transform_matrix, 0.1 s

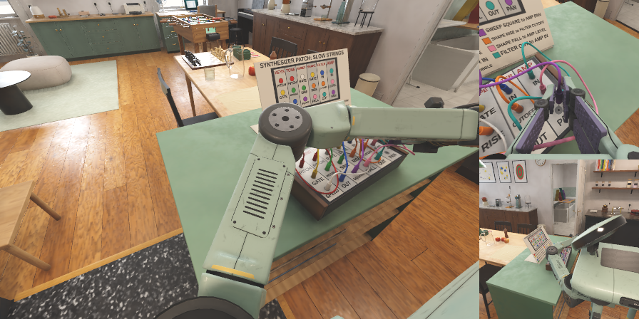R 460 -672 114, 63 -43 -64, -56 -83 0, 11. Base. Head -26 43. Camera 231 -36 468, 66 -32 -68, -44 -90 0
matrix: 0.531 -0.564 0.632 0.460 -0.362 -0.826 -0.433 -0.672 0.766 0.001 -0.643 0.114; gripper: 0.011
base: 0.000 0.000 0.000
head: -0.451 0.747

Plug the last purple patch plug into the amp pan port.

matrix: 0.531 -0.564 0.633 0.456 -0.363 -0.826 -0.432 -0.669 0.766 0.000 -0.643 0.109; gripper: 0.000
